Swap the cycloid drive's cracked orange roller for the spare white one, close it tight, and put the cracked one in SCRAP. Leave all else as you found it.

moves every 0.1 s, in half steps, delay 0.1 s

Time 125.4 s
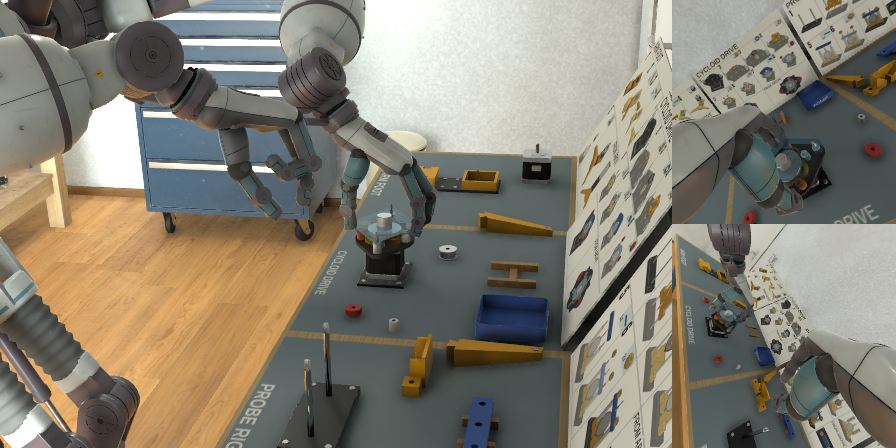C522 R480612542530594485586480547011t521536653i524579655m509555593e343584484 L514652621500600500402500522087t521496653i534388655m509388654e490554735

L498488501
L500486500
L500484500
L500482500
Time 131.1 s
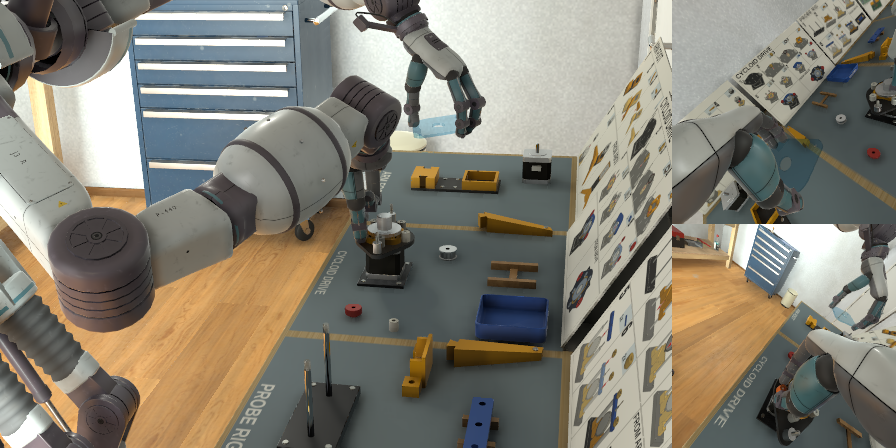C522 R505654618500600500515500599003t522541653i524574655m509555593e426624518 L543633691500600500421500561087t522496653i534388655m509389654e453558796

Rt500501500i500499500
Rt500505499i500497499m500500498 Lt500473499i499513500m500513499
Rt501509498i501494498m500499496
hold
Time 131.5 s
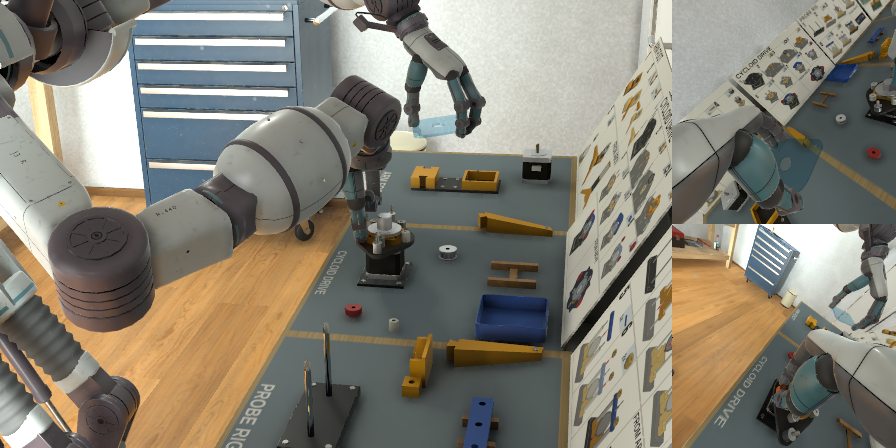C522 R505654618500600500515500599001t522542654i524573655m509555592e426624518 L543633691500600500421500561087t522496653i534388655m509389654e453558796

Rt500508498i501493498m500500496
Rt500506499i500495499m500500496
Rt500504499i500497499m500500496
Rm500500496
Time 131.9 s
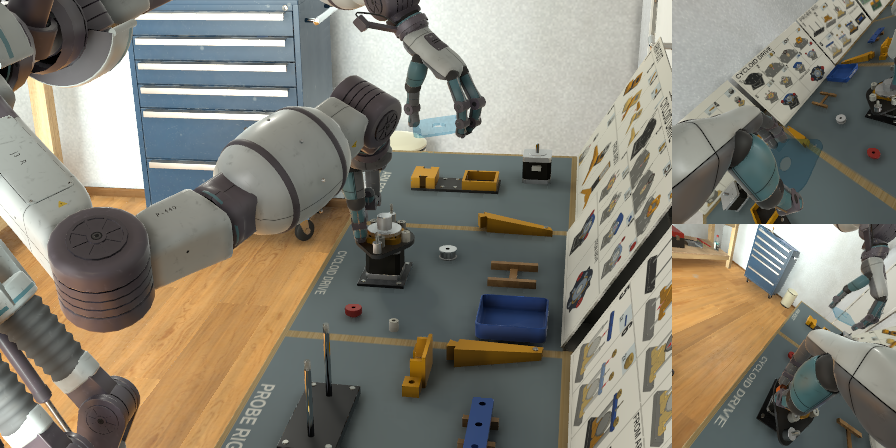C522 R505654618500600500515500599000t521543654i524573655m509554587e426624518 L543633691500600500421500561087t521496653i534388655m509388654e453558796

Rm500500498
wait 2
R500500500
R500498500
R500496500
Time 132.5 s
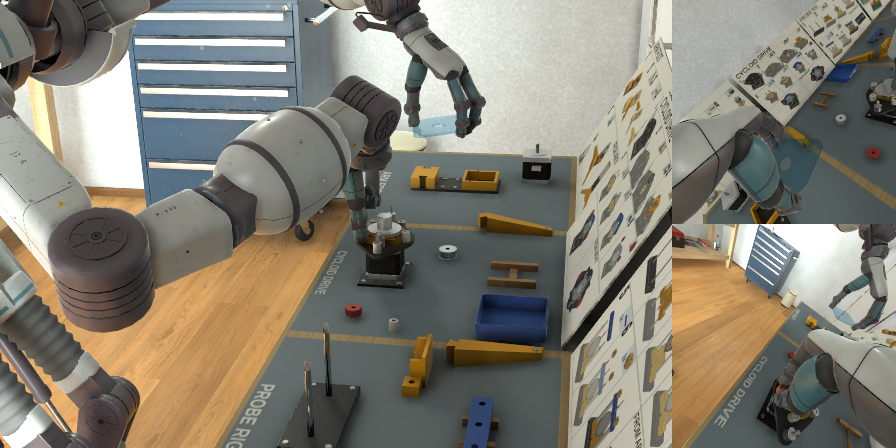C522 R505654618500600500515500599000t521543654i524573655m509554584e426624518 L543633691500600500421500561087t521496653i534388655m509388654e453558796

R500494500
R500492500
R500488500
R500486500
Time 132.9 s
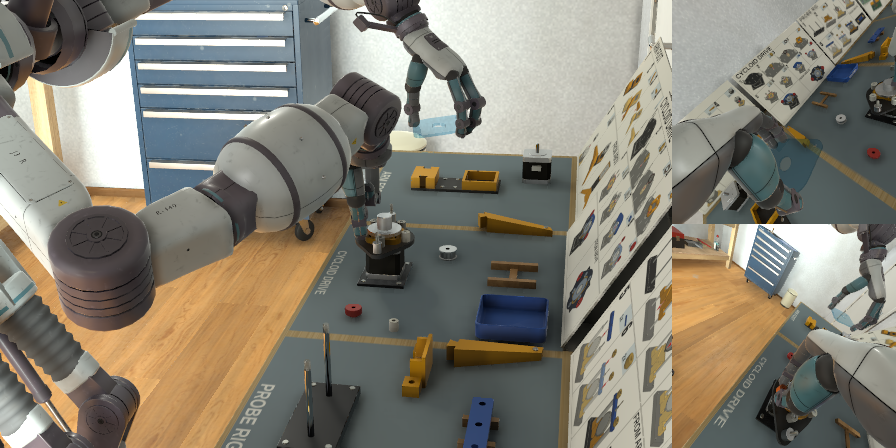C522 R505652618500600500515500599000t521543653i524573655m509554584e426623518 L543633691500600500421500561087t521496653i534388655m509388654e453558796

R500486500
R500490500
hold
R501494497
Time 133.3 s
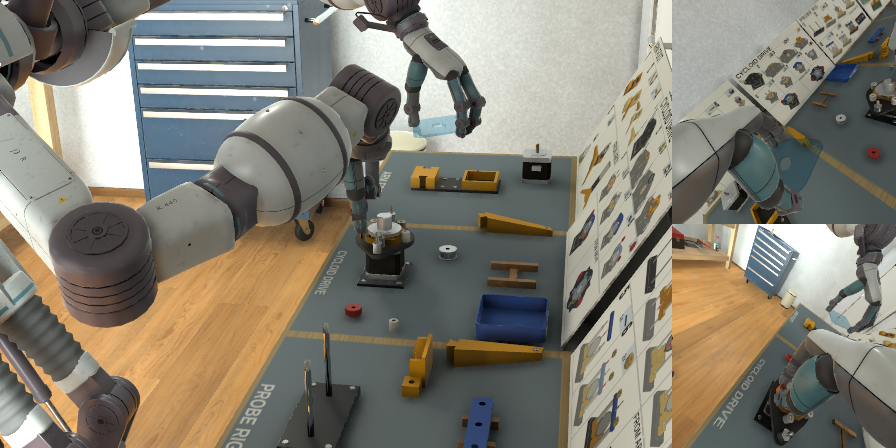C522 R505650618500600500515500599000t521543653i524573655m509554584e426622518 L543633691500600500421500561087t521496653i534388655m509388654e453558796

R504488494e500488496
R512482482
R524482467
R542488447
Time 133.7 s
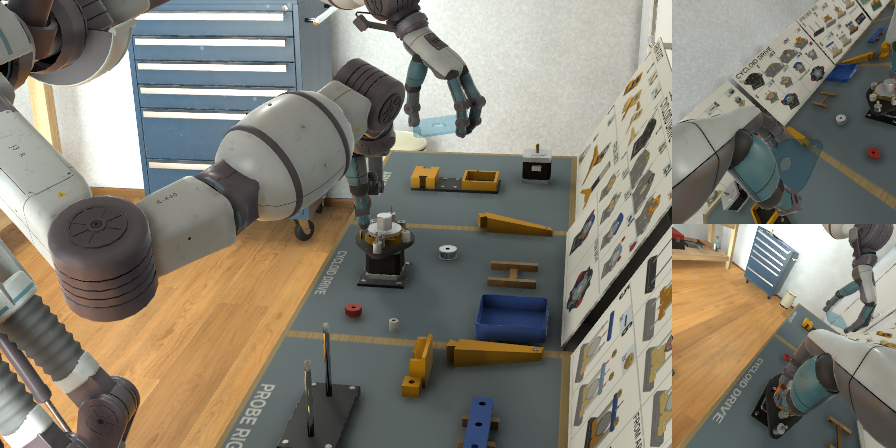C522 R507647615500600500515500599000t521543653i524573655m509554584e427620517 L543633691500600500421500561087t521496653i534388655m509388654e453558796

R557492431
R562496422
R563498418t501504499i501495499m500500501e508482499
R563502420t501505499i501494499m500501500e511482502
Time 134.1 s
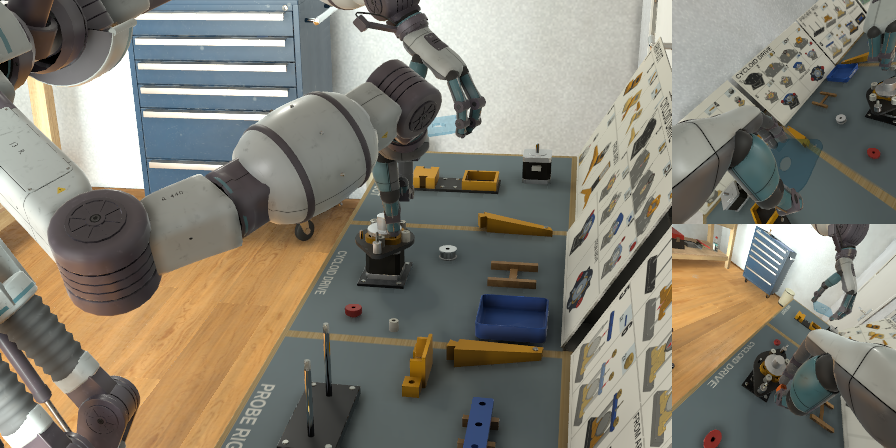C522 R519645600499600500515500599000t522543653i524573655m509554584e427618517 L543633691500600500421500561087t521496653i534388655m509388654e453558796

R560506423i501493498m500501499e514486508
R549528438t501506498m500501497e511500511 Lt502474499i498513500
R538550453t501508498i501493498m500500497e506510510
R525574469m500500497e499524509
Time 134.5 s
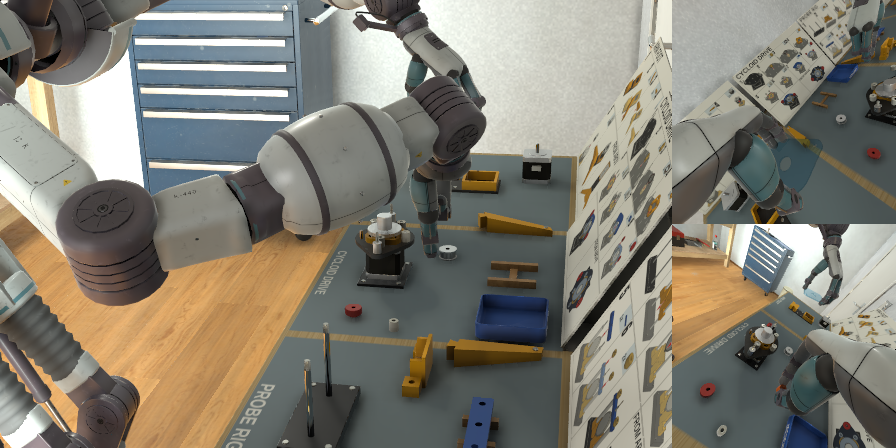C522 R531649585499600501515499599000t522543653i524572655m509555583e430616518 L543633691500600500421500561087t522496653i534388655m509388654e453558796

R516582481m500500497e495530508
R509576490t501507498e495528508
R504560494
R501540497
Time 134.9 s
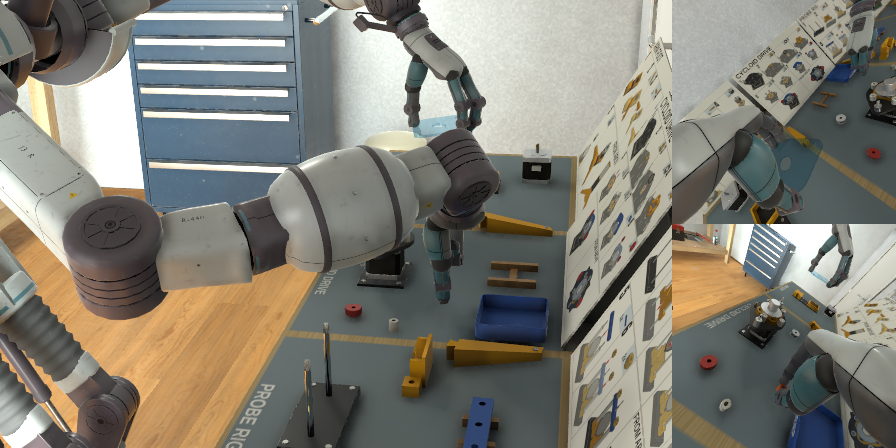C522 R534665581499600500515500599000t522544653i524573655m509555579e430621521 L543633691500600500421500561087t522496653i534388654m509389654e453558796

R500526500t500504499i501494498
R500514500t500503499i500496499m500500502
R500510500m500499504
R500506500m500499504
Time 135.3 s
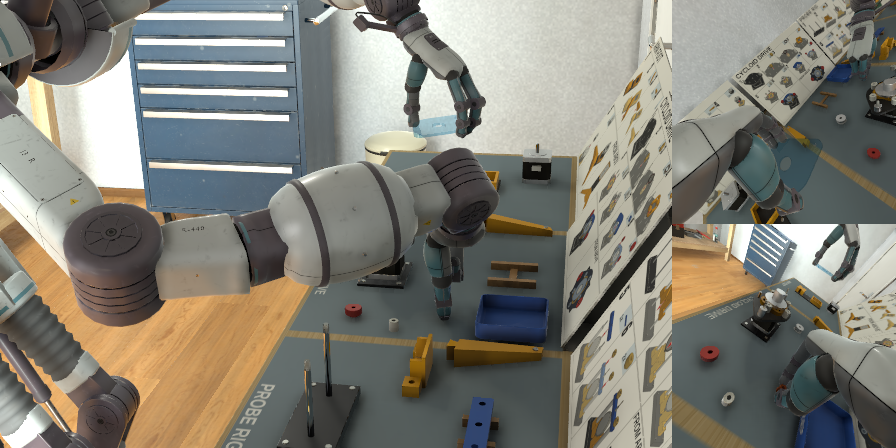C522 R534671581500600500515500599001t522543653i524573655m509555580e429624522 L543633691500600500421500561087t522496653i534388654m509389654e453558796

Rm500500503
hold
Rt501505499i501495499
Rt501506498i501495498
Rt501507498i501494498m500500498 Lt500474499
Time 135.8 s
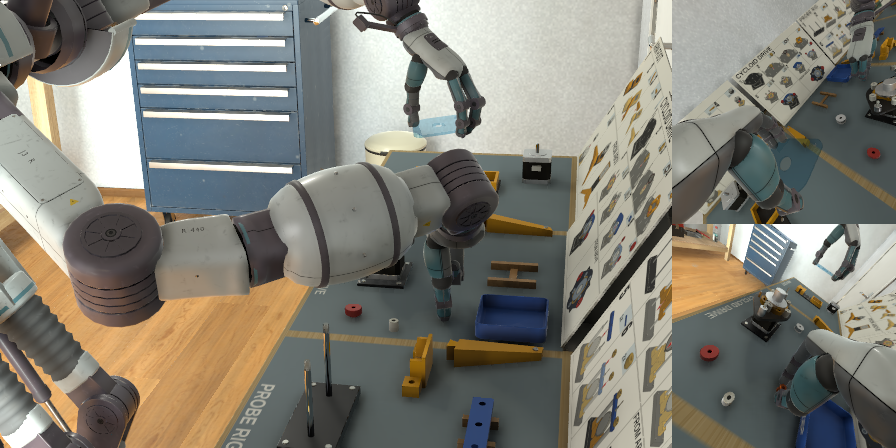C522 R534671581500600500515500599001t522543653i524573655m509555584e429624522 L543633691500600500421500561087t522496653i534388654m509389654e453558796

Rt501508498i501493498m500500497
Rm500500496
R499500498t501505499i501495499m500500498
Rt500502499i500498499m500500501
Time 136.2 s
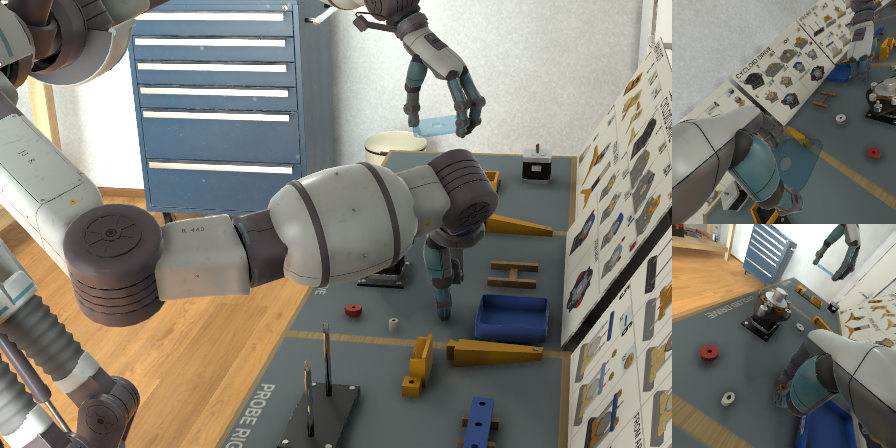C522 R534671581500600500515500599000t522543653i524572655m509555581e429624522 L543633691500600500421500561087t522496653i534388654m509388654e453558796

Rt500499500i500500499m500500502
Ri500501500m500500502
Rt500499500i500501500
Rt500499500i500501500
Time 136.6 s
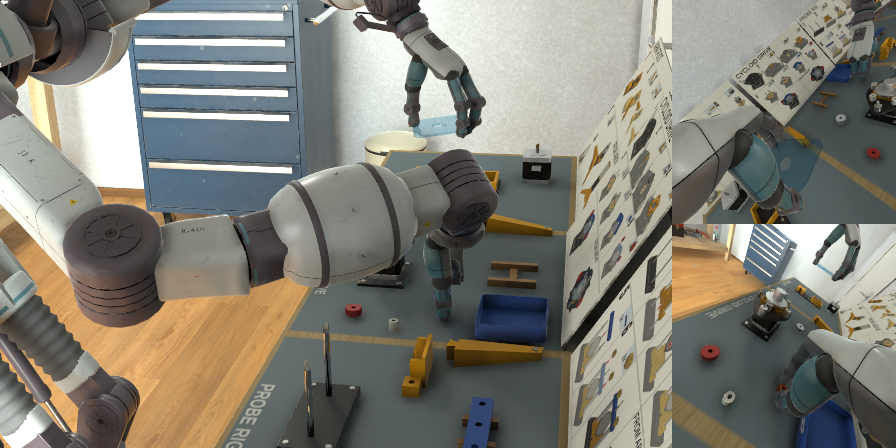C522 R534671580500600500515500599002t522542653i524574655m509555582e429624522 L543633691500600500421500561087t522496653i534388654m509388654e453558796

Rt500497500i499503500
Rt500494500i499508500m500500503
Rt500491500i499511500m500501504
Rt500491500i498513500m500502505
Ri499508500m500500503
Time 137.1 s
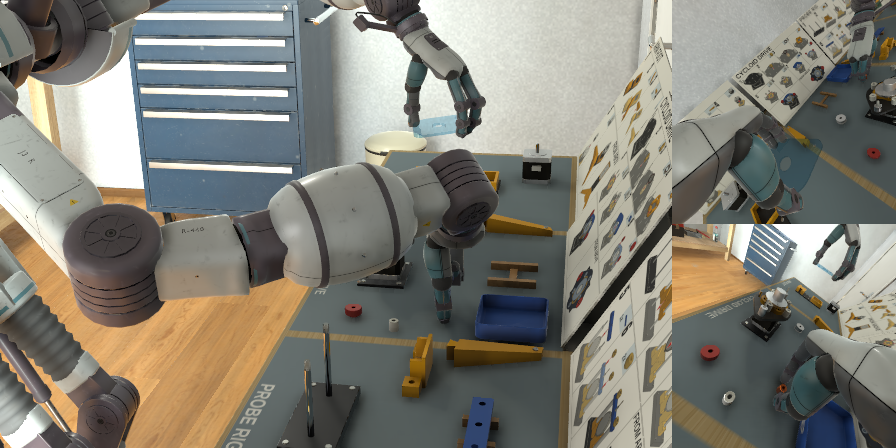C522 R534671580500600500515500599013t521535653i523581655m509555585e429624522 L543633691500600500421500561087t522496653i534388654m509388654e453558796

Ri499502500m500500503
hold
Ri500498500m500500502
Rm500500502
hold
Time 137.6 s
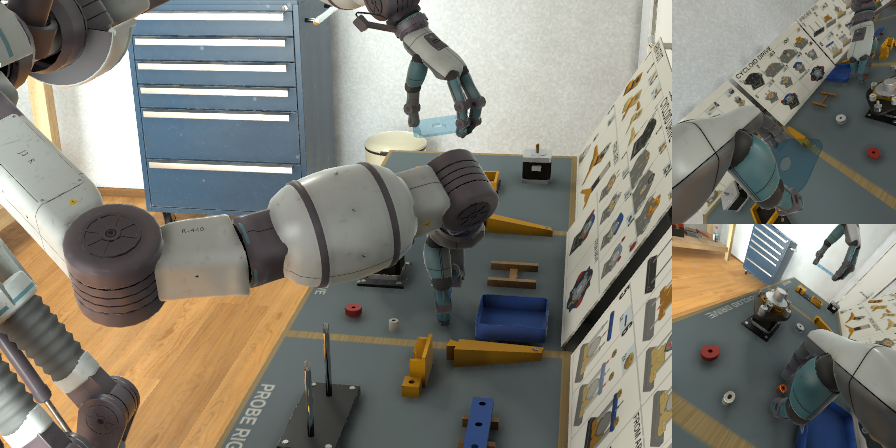C522 R534671581500600500515500599022t521530653i522587655m509556590e429624522 L543633691500600500421500561087t522496653i534388654m509388654e453558796

Rm500499502
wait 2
R500498500
R500490500
R500480500
R495468498
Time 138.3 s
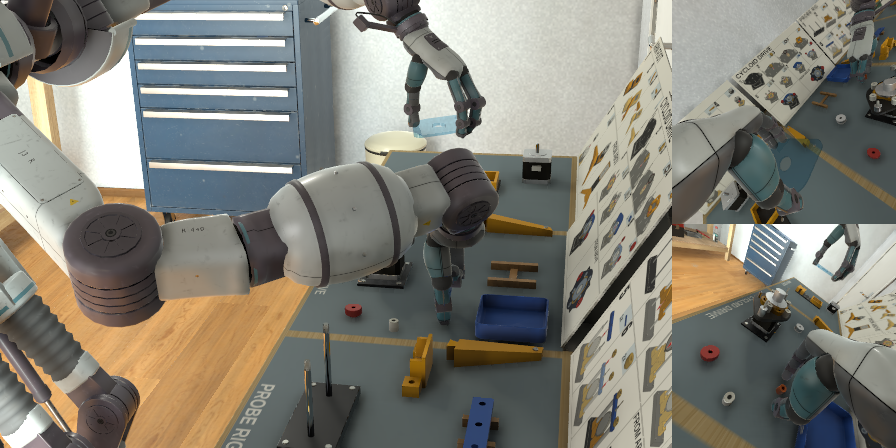C522 R534670581500600500515500599021t521530653i522587655m509555592e429624521 L543633691500600500421500561087t522496653i534388654m509388654e453558796

R488460492t500502500i500498500
R472456478t500505500i501495500
R455458466t500505500i501495500e463480459
R445466457t500501500i500499500e450482453
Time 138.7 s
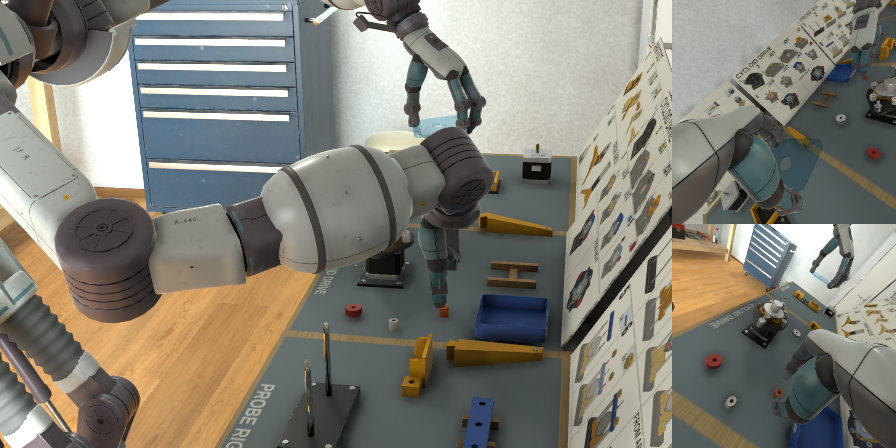C522 R531662579500600500515500599018t521532653i523585655m509555592e427621518 L544633691500600500421500561087t522496653i534388654m509388654e453558796

R445478457t500504499i500496499m500500499e449490457 L499498498
R460496468t500501500i500499500m499500501e461498470 Lt499474499i500513500
R478510481i500499500m499500501
R491514493t500504499i500496499m500500498
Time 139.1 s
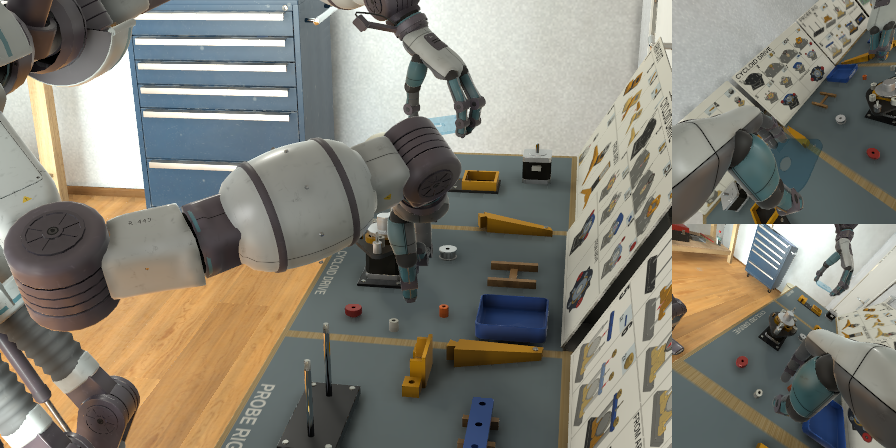C522 R520657570501600500516500599012t522536653i523581654m509555592e417619509 L543633691500600500421500561087t521496653i534388654m509388654e453558796

R497514499t500501500i500499500m501500500
R500510500t500501500i500499500m500499500
Rt500504499i500497499m500500498
Rt500499500i500501500m500500501
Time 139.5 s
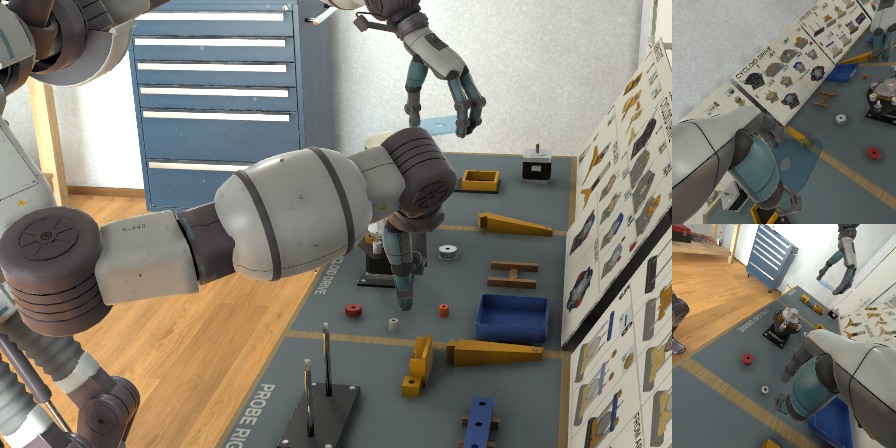C522 R519660569500600500515500599010t521537653i523580654m509554592e415620508 L544633691500600500421500561087t520496653i535388654m509388654e453558796

Lt502474499
hold
hold
R498502501
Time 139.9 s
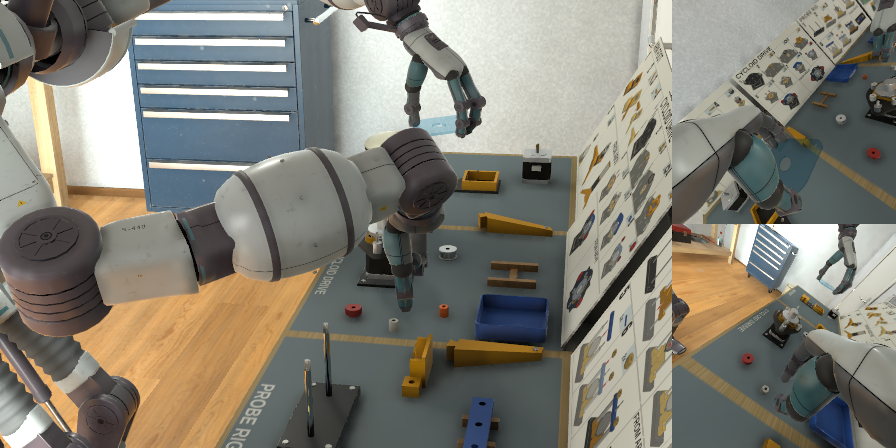C522 R519660569500600500515500599011t521536653i523580654m509554593e415620508 L543633691500600500421500561087t520496653i535388654m509388654e453558796

R498504501
R493510505
R488516507
R484524508
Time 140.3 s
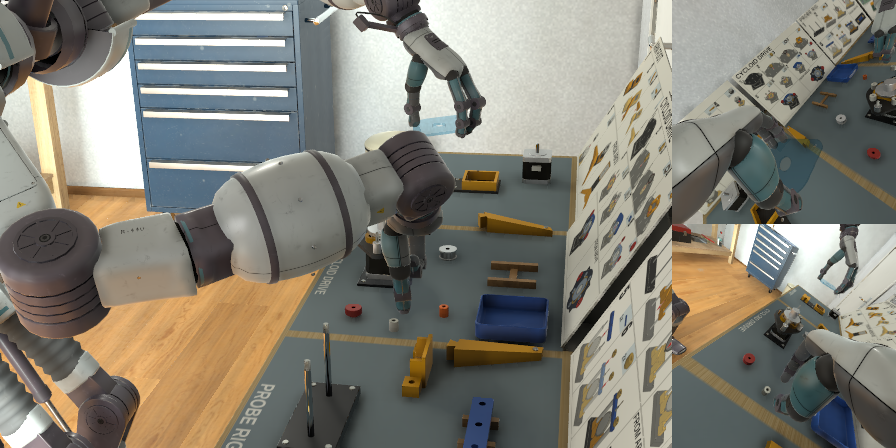C522 R518661570500600500515500599011t521536653i523580654m509554593e415620508 L543633691500600500421500561087t520496653i535388654m509388654e453558796

R483528506 Lt503474499i498513500
R487528505
R493526503
R498524501
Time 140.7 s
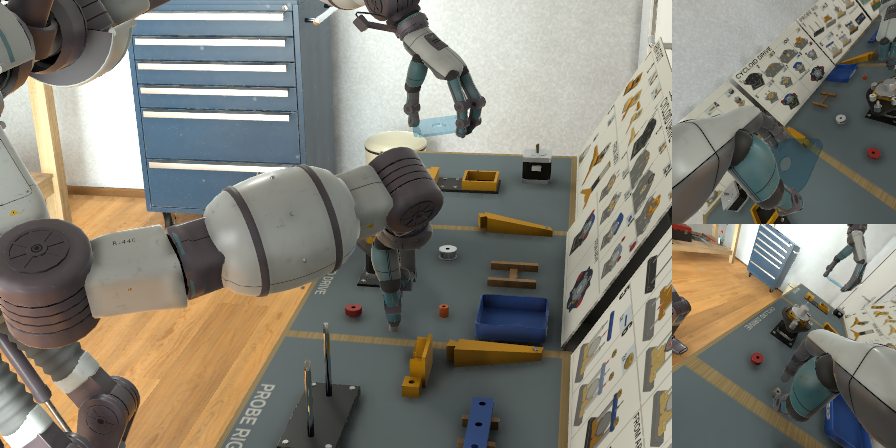C522 R515667571500600500515500599011t521536653i523580654m509554593e412623508 L543633691500600500421500561087t522496653i534388654m509389654e453558796

R500522500
R500518500
R500512500
hold
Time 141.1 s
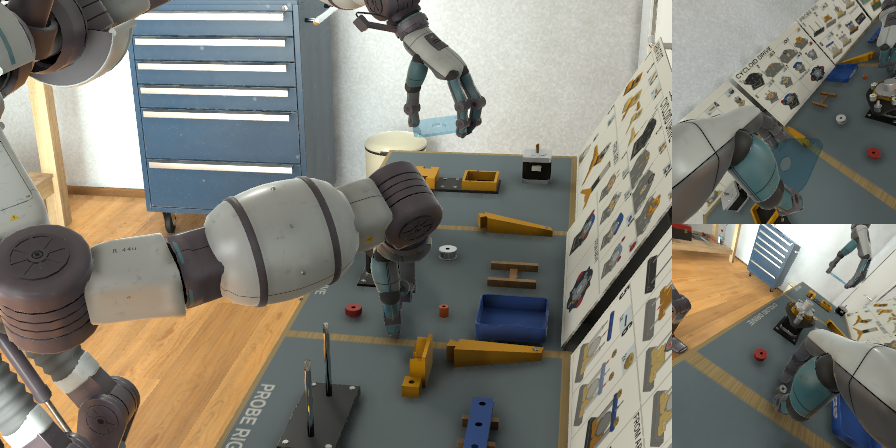C522 R515671571500600500515500599011t521536653i523580654m509554593e411625508 L543633691500600500421500561087t522496653i534388654m509389654e453558796

R500508500i500501500
Rt500503500i500498500m500500498
Rt501506499i501495499m500499496
hold
Rt500505499m500500496
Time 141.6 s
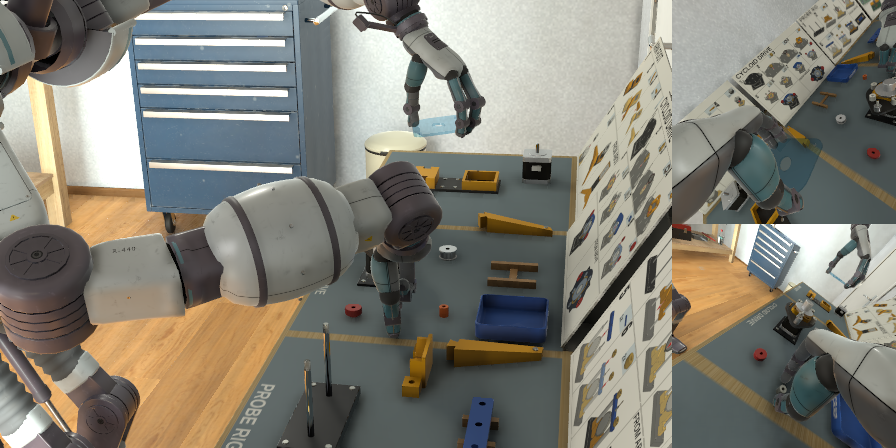C522 R515671571500600500515500599008t522538653i523579654m509554591e411625508 L543633691500600500421500561087t522496653i534388654m509389654e453558796

Rm500500496
R499506498i500498500m500500496
Rt500501500i500499500m500500496
R500504500t500499500m500500496
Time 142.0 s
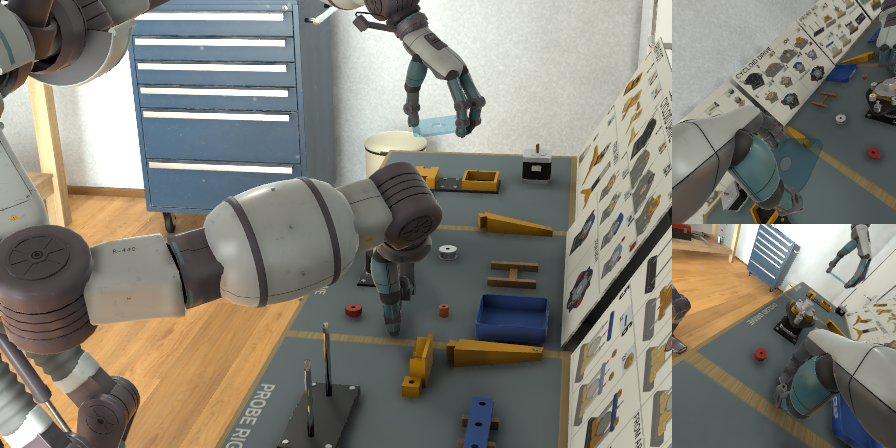C522 R515671571500600500516500599003t522542652i524576653m509554586e411625508 L543633691500600500421500561087t522496653i534388654m509389654e453558796

R499502498t499495501i499504501m500501499
Rm500501503 Lt500474499
Rt500498501i500502501m500500505
Rt500504500i500498500
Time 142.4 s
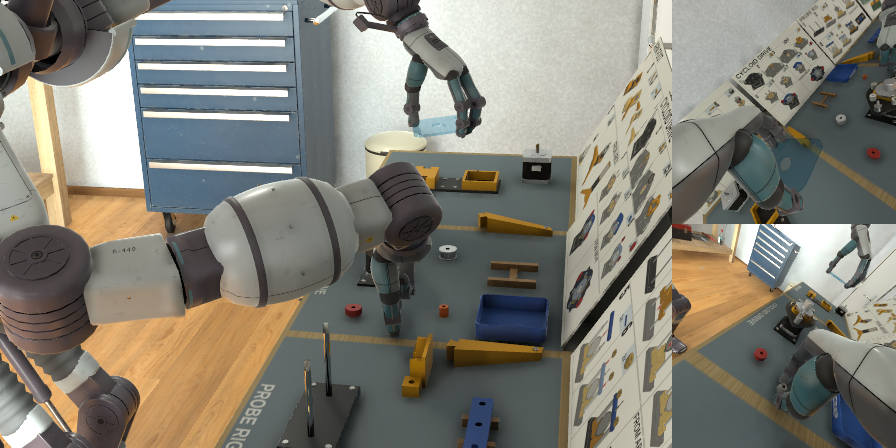C522 R515671571500600500515500599006t521539652i524577654m509554584e411625508 L543633691500600500421500561087t522496653i534388654m509389654e453558796

Rt501506499i501496499m500500498
Ri501495499m500500496
Rt500504499
R500502500m500500496
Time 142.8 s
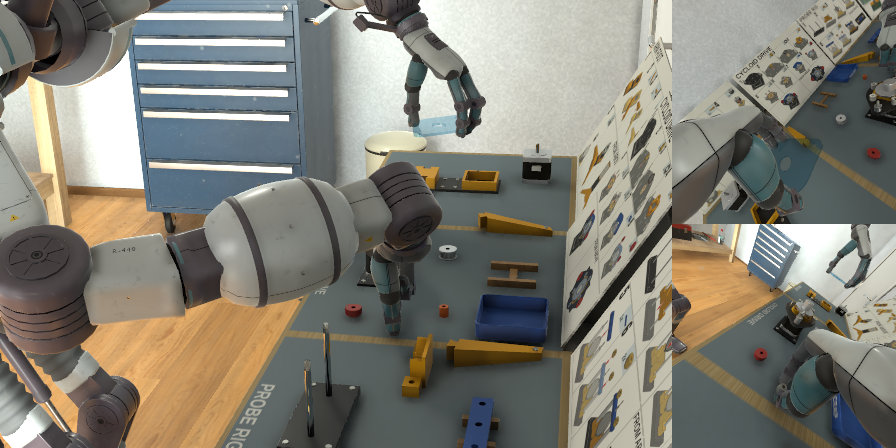C522 R515671571500600500515500599001t522543652i524574653m509554585e411625508 L543633691500600500421500561087t522496653i534388654m509389654e453558796

hold
Rm500501497
Ri500497499m500501498
Rm500501498
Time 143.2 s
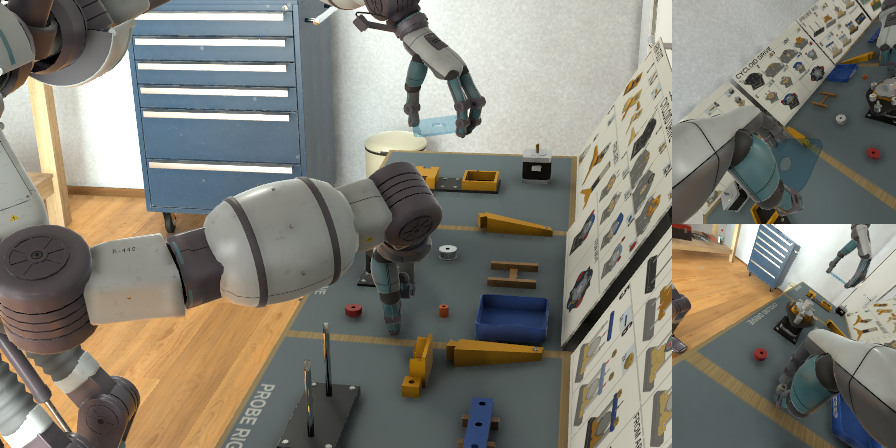C522 R515671571500600500515500599001t522543652i524574654m509555580e411625508 L543633691500600500421500561087t522496653i534388654m509389654e453558796

hold
R500500500i500497500
R500492500
R501482502t501504499e503488497
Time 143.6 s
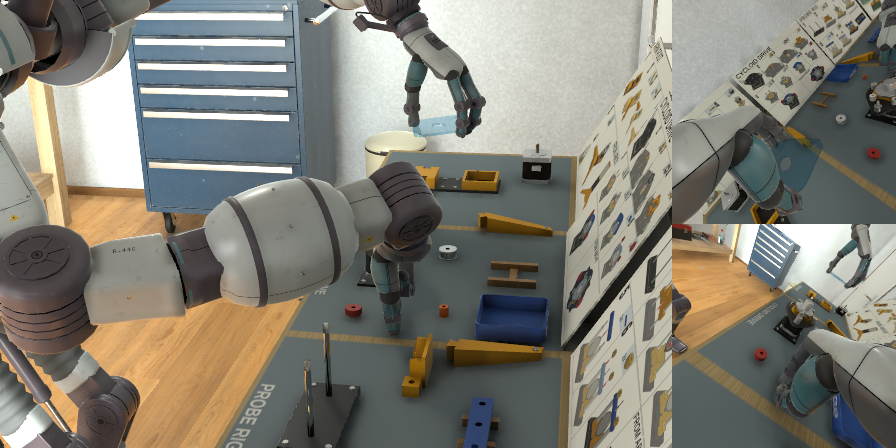C522 R515671571500600500515500599001t521543652i524574654m509556579e411625508 L543633691500600500421500561087t522496653i534388654m509389654e453558796

R500462504i501496499e504480494
R498444507e506476493
R498424511e509472495
R496414519t500504499e514470497
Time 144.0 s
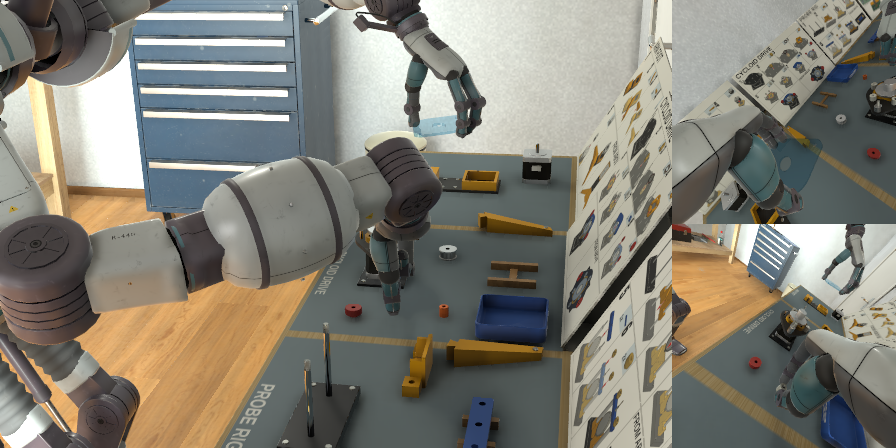C522 R515662572500600500516500599001t522543652i524574654m509556579e412621507 L543633691500600500421500561087t522496653i534388654m509389654e453558796

R493422533e517474500
R489440549e517484504
R486462570e520494512
R482482586e524502517
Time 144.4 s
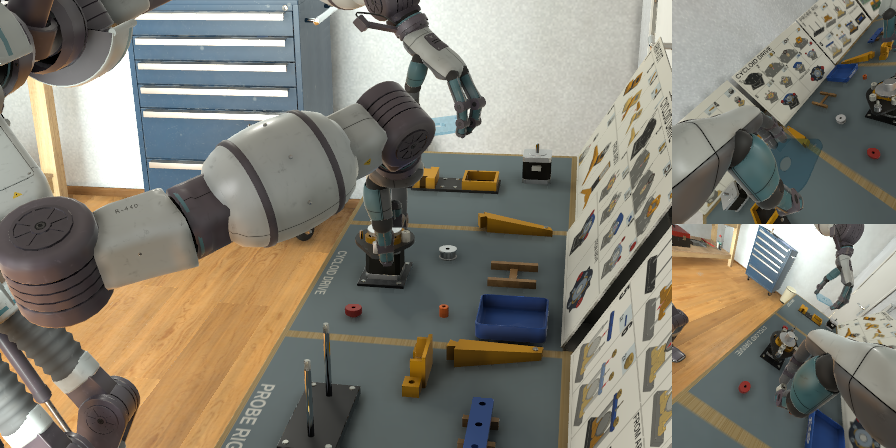C522 R513647579500600500516500599001t522544652i524574654m509556579e415616507 L543633691500600500421500561087t522496653i534388654m509389654e453558796

R478494599e525508520
R479498600e528510523
R481498600e529510525
R478502594
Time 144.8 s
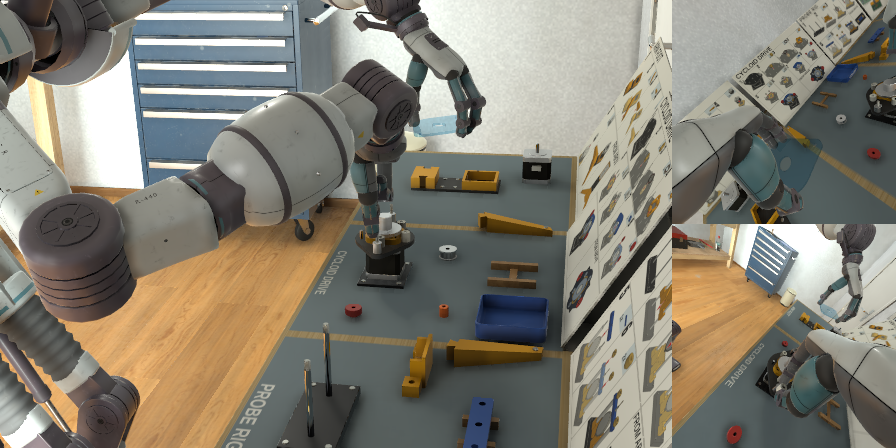C522 R509645602500600499516501599001t522544652i524574654m509556579e421617511 L543633691500600500421500561087t522496653i534388654m509389654e453558796

R483504577
R487510556
R493514531
R496516512
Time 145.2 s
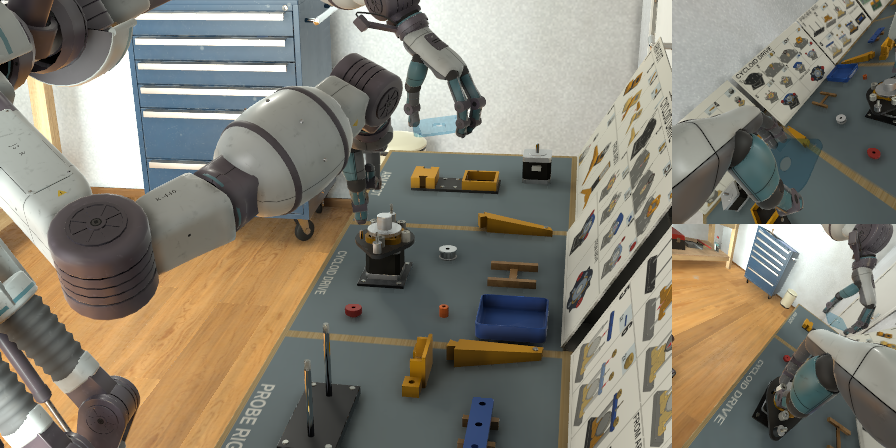C522 R505646618500600499515501599001t522544652i524574654m509556579e427620517 L543633691500600500421500561087t522496653i534388654m509389654e453558796

R500514504
R501510502502498499500
R500506500
hold
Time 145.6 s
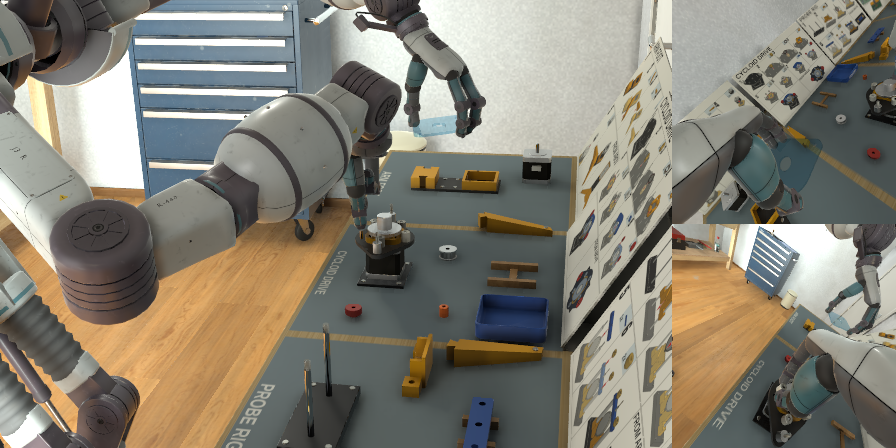C522 R505649618500600500515500599001t522544652i524574654m509556579e427621518 L543633691500600500421500561087t522496653i534388654m509389654e453558796

hold
hold
R499504498
hold
R500504500
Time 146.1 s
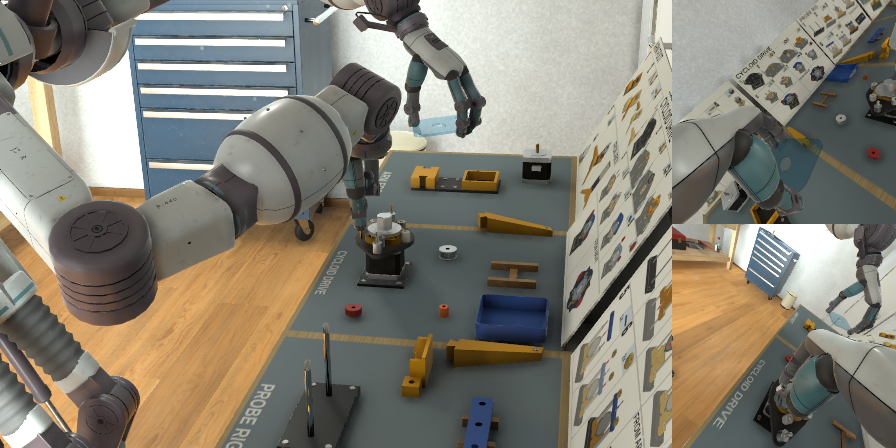C522 R505649618500600500515500599001t522544652i524574654m509556579e426622518 L543633691500600500421500561087t522496653i534388654m509389654e453558796

R500504500
R500506500
hold
R500502500
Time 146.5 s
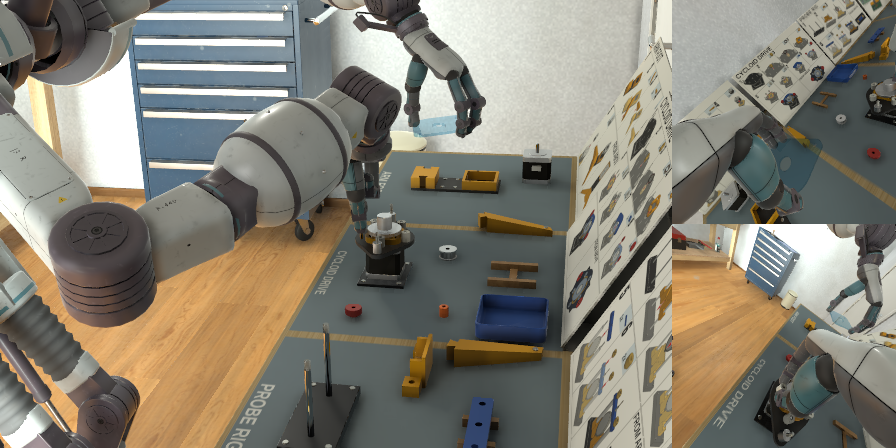C522 R505650618500600500515500599001t522544652i524574654m509556579e426622518 L543633691500600500421500561087t522496653i534388654m509389654e453558796

R500502500t501504500i500495499
hold
hold
R498502501t502506498i501494498
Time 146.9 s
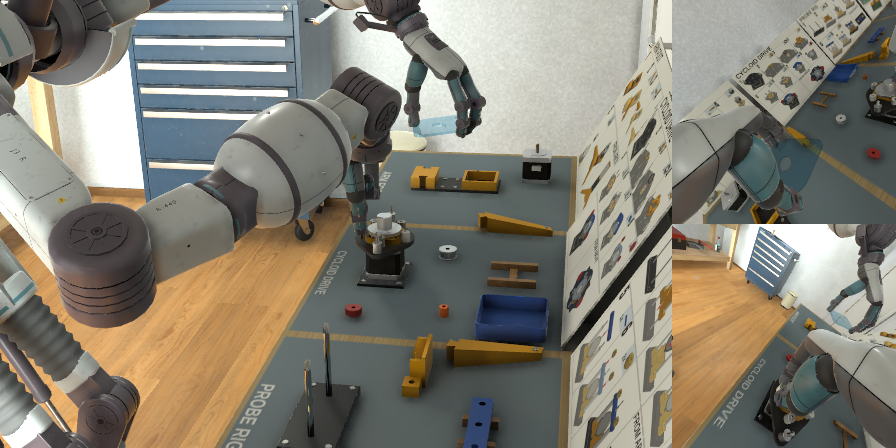C522 R505651618500600500515500599001t522543653i524573654m509556579e426622518 L543633691500600500421500561087t522496653i534388654m509389654e453558796

R497502499
R501502497
hold
R502502499
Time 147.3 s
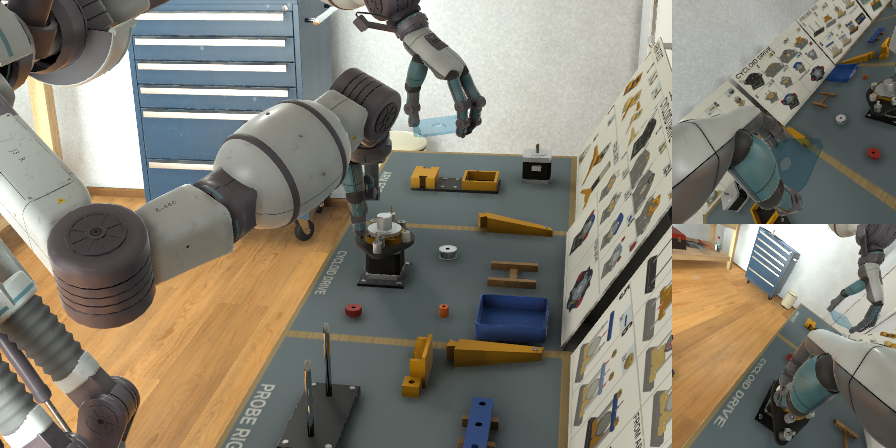C522 R505651618500600500515500599000t523544653i524573654m509556579e426623518 L543633691500600500421500561087t522496653i534388654m509389654e453558796

R503502501
R503502503
R500500504
R497500503t500506499
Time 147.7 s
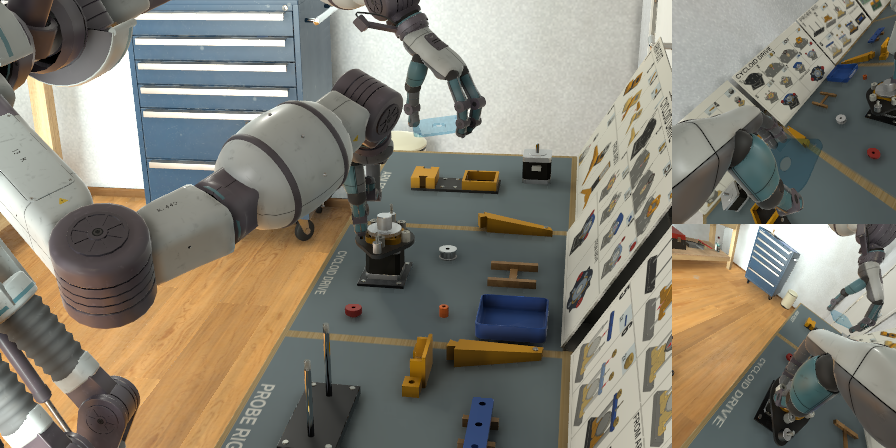C522 R506651618500600500515500599001t523543653i524573654m509556579e426623518 L543633691500600500421500561087t522496653i534388654m509389654e453558796

R496502501
hold
R500502500
R502502499
